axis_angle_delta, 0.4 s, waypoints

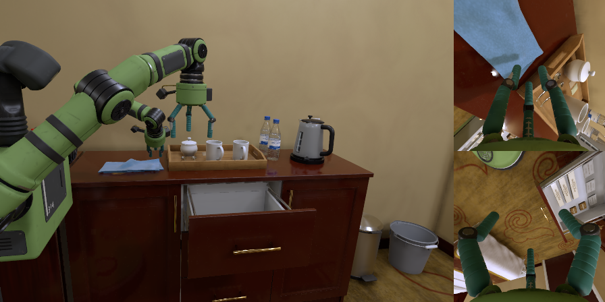R 468 59 482, 0 0 -100, 0 100 0, 102. L 364 513 305, 0 64 -76, 0 76 64, 35. Camera 384 -742 659, 23 94 -26, 97 -22 5

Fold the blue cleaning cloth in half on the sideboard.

right position: 0.0 0.0 0.0
left position: 0.1 0.3 -5.2; rotation: -0.39 -0.50 0.77 0.2
